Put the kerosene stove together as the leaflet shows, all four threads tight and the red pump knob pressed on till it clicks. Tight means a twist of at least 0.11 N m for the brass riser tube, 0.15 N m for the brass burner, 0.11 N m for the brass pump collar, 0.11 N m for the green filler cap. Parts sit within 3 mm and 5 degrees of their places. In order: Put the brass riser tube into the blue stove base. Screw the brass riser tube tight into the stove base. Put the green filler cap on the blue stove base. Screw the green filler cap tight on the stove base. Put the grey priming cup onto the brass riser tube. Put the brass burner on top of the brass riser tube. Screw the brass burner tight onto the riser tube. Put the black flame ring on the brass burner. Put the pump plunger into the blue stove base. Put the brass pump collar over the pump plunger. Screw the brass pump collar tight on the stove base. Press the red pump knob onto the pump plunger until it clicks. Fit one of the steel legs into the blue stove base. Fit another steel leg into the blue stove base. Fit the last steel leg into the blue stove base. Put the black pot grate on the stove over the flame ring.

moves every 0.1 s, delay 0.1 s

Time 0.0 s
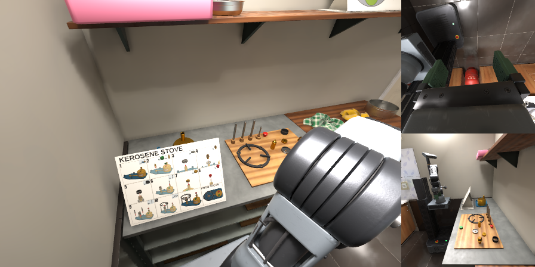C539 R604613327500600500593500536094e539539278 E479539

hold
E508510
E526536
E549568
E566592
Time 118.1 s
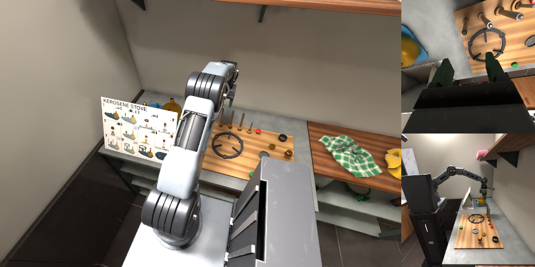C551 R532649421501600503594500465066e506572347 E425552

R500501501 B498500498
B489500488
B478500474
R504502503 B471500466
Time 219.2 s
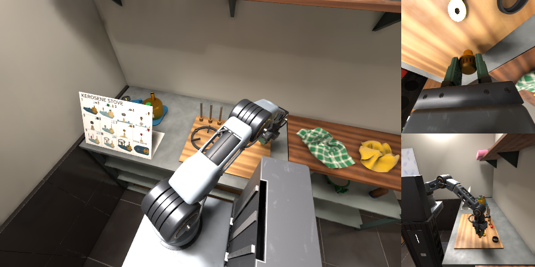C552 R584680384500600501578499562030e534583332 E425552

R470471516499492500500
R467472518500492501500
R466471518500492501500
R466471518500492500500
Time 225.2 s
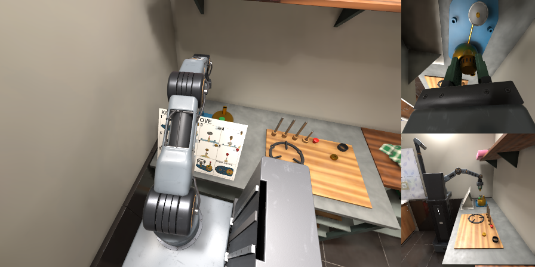C552 R502649428500600500483500599030e492574348 E425552

R493507504500483500500
R492506504500483500500
R492505504500484500500
R492505505500484500500
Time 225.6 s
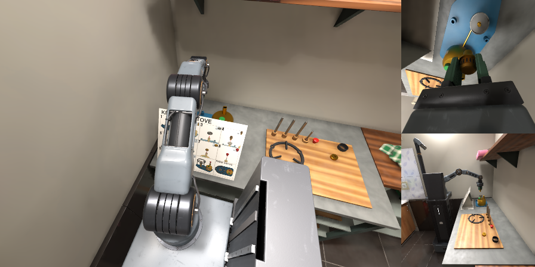C552 R498652430500600500459501591030e490577349 E425552

R493506505500483500500
R494506504501483500500
R494506504501484500500
R493506504500484500500
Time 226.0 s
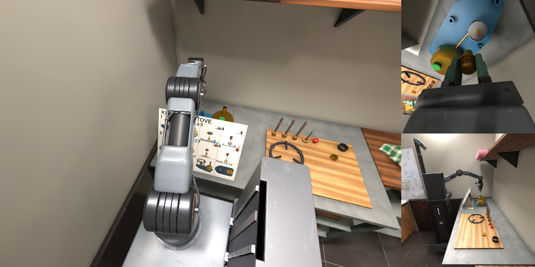C552 R496655432500600500437500578030e489580351 E425552

R493506504500484500500
R493506503500484500500
R494506503500483500500
R494506504500483500500
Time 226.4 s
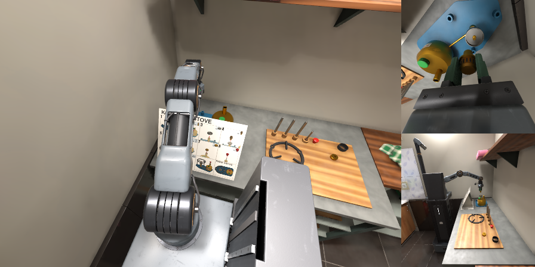C552 R493658433501600500419500559030e488583352 E425552

R493506504500484500500
R493505503500486500500
R494504502500488500500
R497503502500492500500
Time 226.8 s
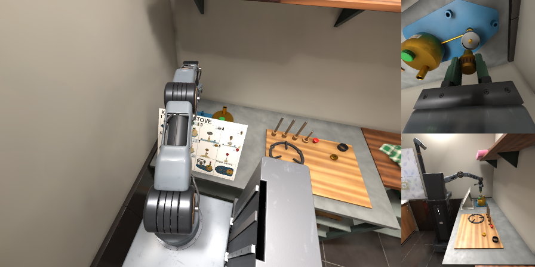C552 R490660435501600500408501540030e486586354 E425552

R498502502500495500500
R499501501500497500500
hold
hold
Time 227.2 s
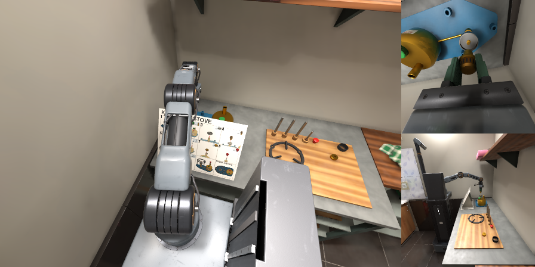C552 R489661435501600500406501535030e486588354 E425552

R500501500500499500500
R500503500500498500500
R500504500500497500500
R501505500500496500500
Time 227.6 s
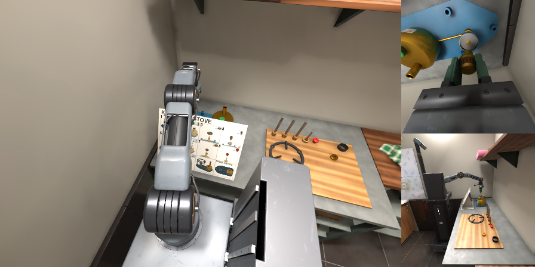C552 R489662435501600500405501533030e486588354 E425552

R501505500500496500500
R500504500500497500500
R500503500500498500500
R499502500500498500500
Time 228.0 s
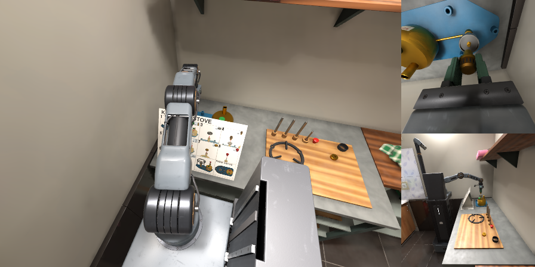C552 R490664435501600500404501528030e486590355 E425552

hold
R500500499
R500500499
hold
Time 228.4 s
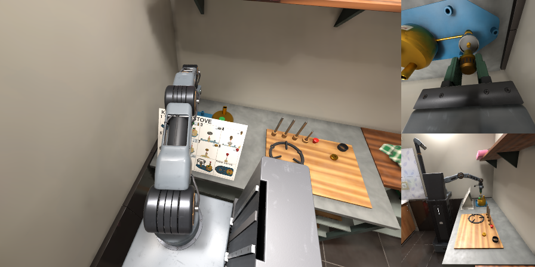C552 R489665435501600500404501527030e486590355 E425552

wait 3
R500501500
R500503500
R500505500
R500506500
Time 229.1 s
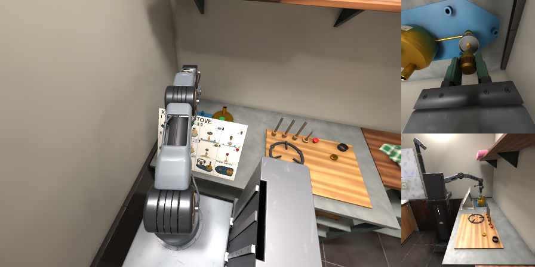C552 R489666435501600500404501527030e486590355 E425552

R500507500
R500506499
R500506499
R500506500
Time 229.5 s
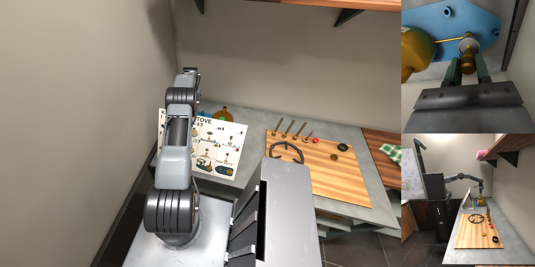C552 R489669435501600500404501527030e486592355 E425552

R500505501
R500504500
R499503499
R499502499
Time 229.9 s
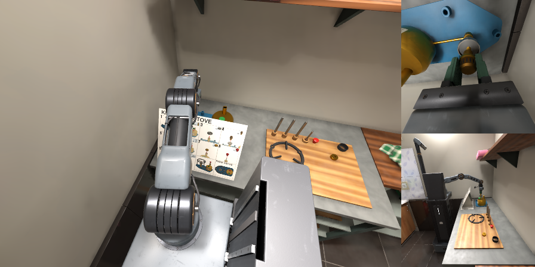C552 R489671435501600500404501527030e486593356 E425552

R500501500
hold
hold
hold
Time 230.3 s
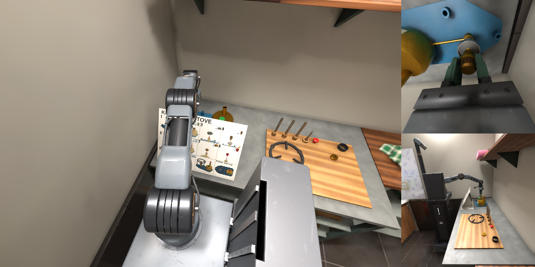C552 R489672435501600500404501527030e486593356 E425552

hold
R499500500
hold
R499502500
R500503500
R500503500
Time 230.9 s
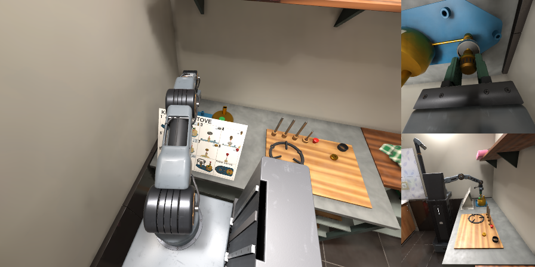C552 R489673435501600500404501527030e486594356 E425552

R500502501
R500502500
R500503500
hold
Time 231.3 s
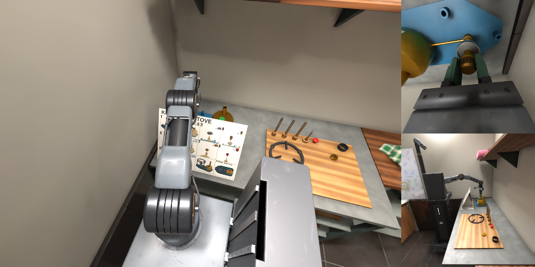C552 R489674435501600500404501527030e486595356 E425552

R500501500
R500501500
hold
R499501500
hold
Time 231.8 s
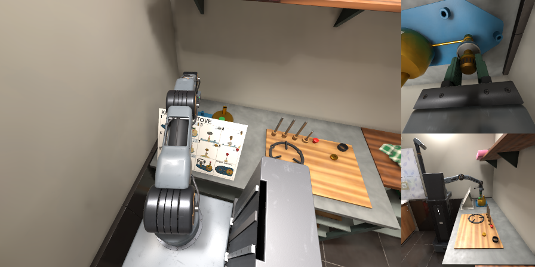C552 R489674435501600500404501527030e486595356 E425552

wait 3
R500502500
R500503500500501500500
R500503500500509500500
R500503500500518500500
R500503500500528500500
R500503500501536500500
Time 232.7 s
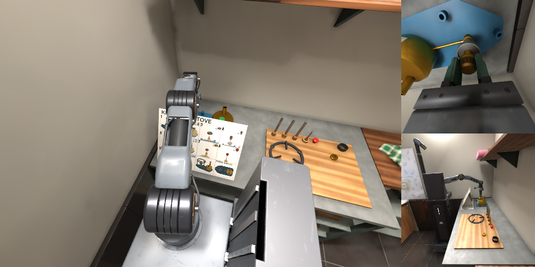C552 R489674435500600500410501545030e486595356 E425552

R500503500501540500500
R500502500500541500500
R500502500500541500500
R500502500500541500500
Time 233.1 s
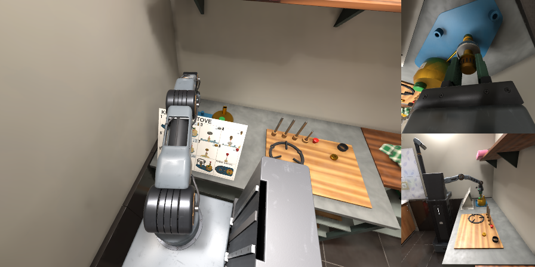C552 R489674435500600500451500587030e486595356 E425552

R500502500500541500500
R500502500500541500500
R501502500500541500500
R500502500500541500500
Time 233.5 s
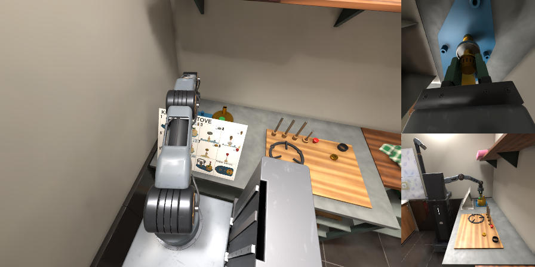C552 R489674436500600500510500599030e486595356 E425552

R500502499500541500500
R500502499500541500500
R500502500500542500500
R500501500500541500500
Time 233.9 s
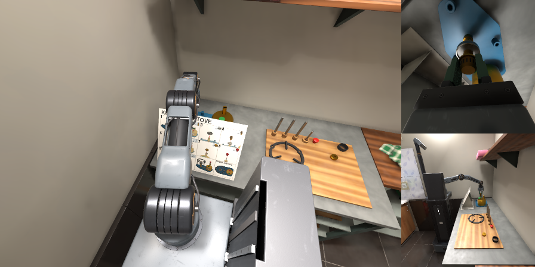C552 R489674436500600500566500575030e486596356 E425552

R500501500500541500500
R500501500500541500500
R500501499501540500500
R500501499500540500500
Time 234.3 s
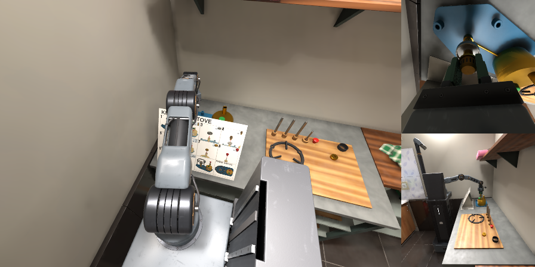C552 R489674436500600500597500523030e486595356 E425552

R500502499500541500500
R499502499500541500500
R499502499500541500500
R499502499500540500500
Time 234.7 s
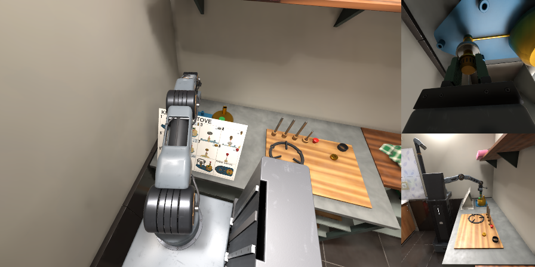C552 R489675436500600500593500462030e486595356 E425552

R499502499500540500500
R500502499500541500500
R499502499500541500500
R499502499500541500500
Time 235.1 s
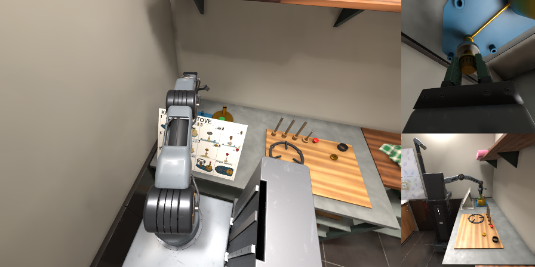C552 R489675435500600500554500416030e486595356 E425552

R499502499500541500500
R499502499500541500500
R499502499500540500500
R498502500500540500500
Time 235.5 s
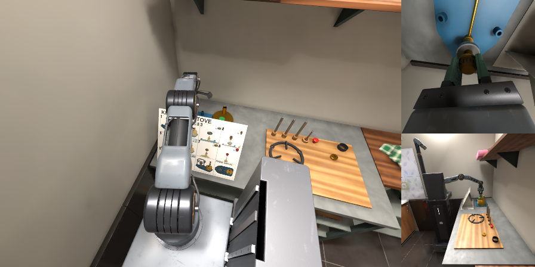C552 R489675435500600500495500400030e486595356 E425552

R499502500500541500500
R499501500500541500500
R499501500500541500500
R499501500501540500500
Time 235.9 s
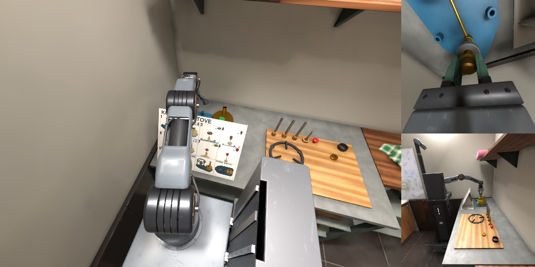C552 R489675435500600500439500421030e486595356 E425552

R499501500501540500500
R499501500500539500500
R499501500500533500500
R499500500500523500500
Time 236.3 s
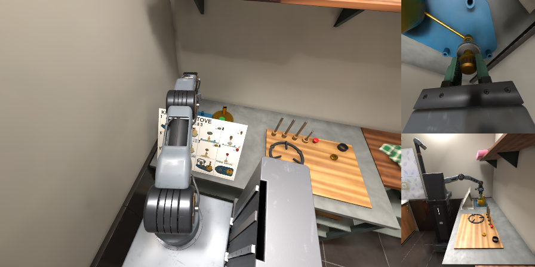C552 R489675435500600500405500468030e486595356 E425552

R499500500500512500500
hold
hold
R499500500500500500500
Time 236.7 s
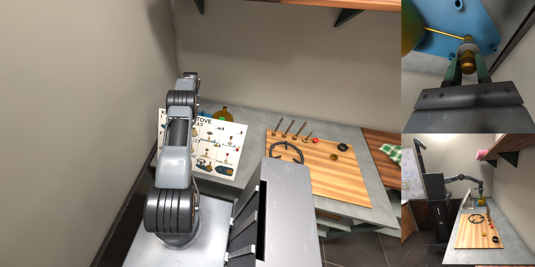C552 R489675435500600500401500484030e486595356 E425552

hold
hold
R499501500500500500517
hold
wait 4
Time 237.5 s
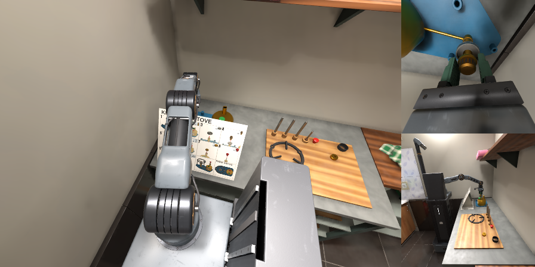C552 R489675435500600500401500484047e486595356 E425552

R501499500500494500500
R501499501500485500500
R501499501500473500500
R500500500500461500500
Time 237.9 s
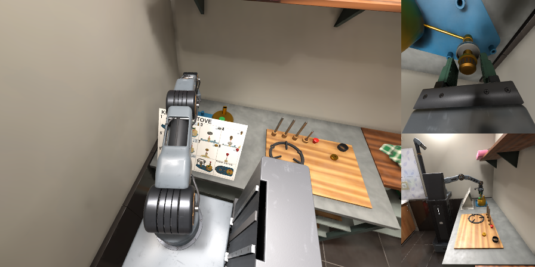C552 R489675435500600500405500469047e486596356 E425552

R500500500500453500500
R499500500500452500500
R499500500500452500500
R500500500500451500500
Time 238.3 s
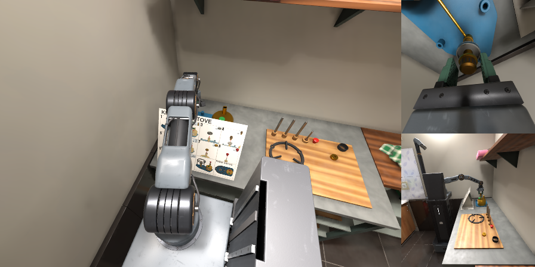C552 R489675435500600500447500415047e486595356 E425552

R500500499500451500500
R500500499499452500500
R500500500499452500500
R500501500500452500500
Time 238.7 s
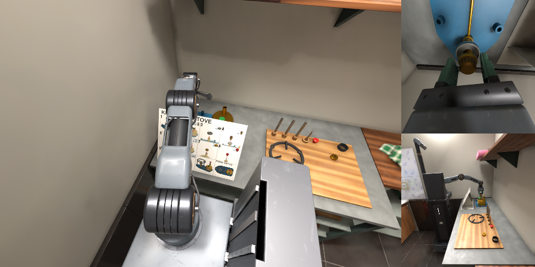C552 R489675435500600500518500402047e486596356 E425552

R500501500500452500500
R500500500500451500500
R500500500500452500500
R501500500500452500500
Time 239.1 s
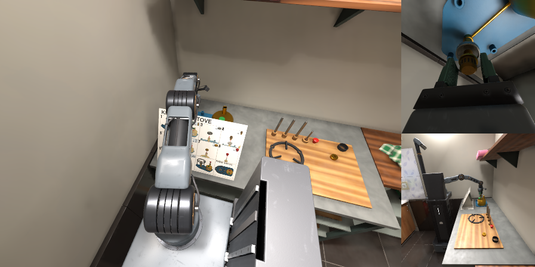C552 R489675435500600500580500439047e486595356 E425552

R501500499499452500500
R500500499499452500500
R500499500500452500500
R500499500500451500500
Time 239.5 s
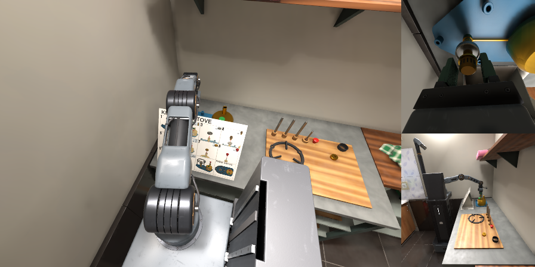C552 R489675435500600500600500508047e486595356 E425552

R500500499500451500500
R499501499500452500500
R500500500500452500500
R500499501500451500500
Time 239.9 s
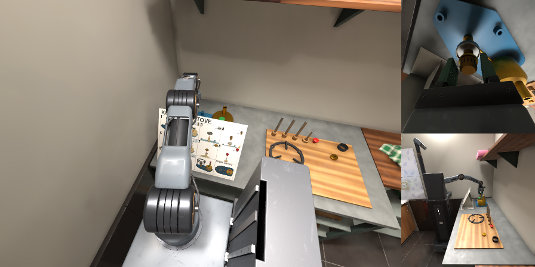C552 R489675435500600500569500573047e486595356 E425552

R500499500500452500500
R500500500500452500500
R500500500500452500500
R500500500500452500500
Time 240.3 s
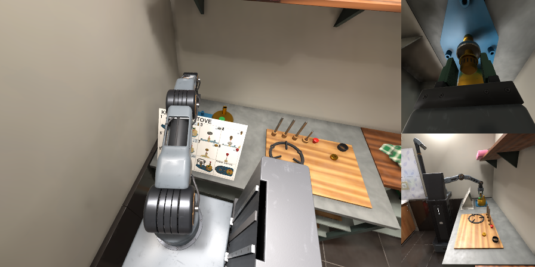C552 R489675435500600500502500600047e486595356 E425552

R500500500500452500500
R500500500500452500500
R500500500500452500500
R500499500500452500500
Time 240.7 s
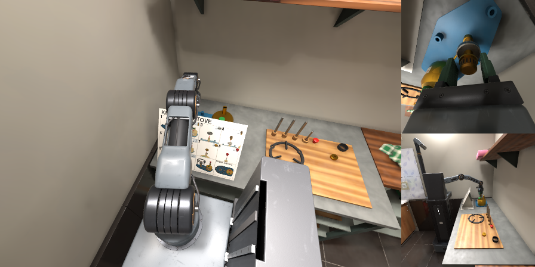C552 R489675435500600500435500576047e486595356 E425552

R500499500500457500500
R499499500500467500500
R499500500500479500500
hold
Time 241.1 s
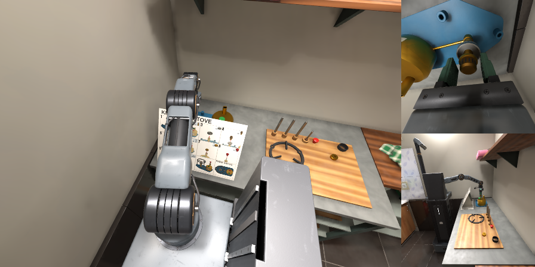C552 R489675435500600500404500527047e486595356 E425552

R500500500500498500500
hold
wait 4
R501499500
hold
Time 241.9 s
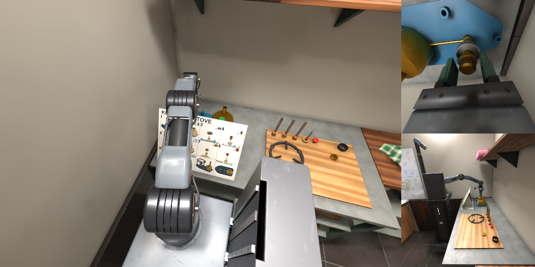C552 R489675435500600500403500523047e486595356 E425552

hold
hold
R500500499500500500496
hold
R500500500
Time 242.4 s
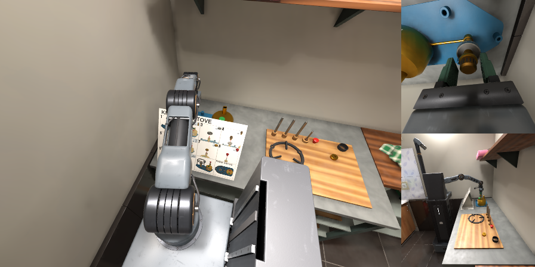C552 R489674435500600500403500523047e486595356 E425552

R500500500500500500496
R500500500
R500500500500500500496
hold
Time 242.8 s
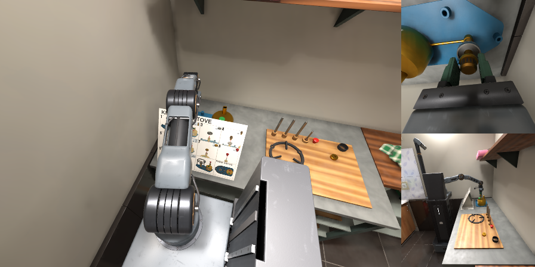C552 R489674435500600500403500523036e486595356 E425552

R500500500500500500496
hold
R500500500500500500496
hold
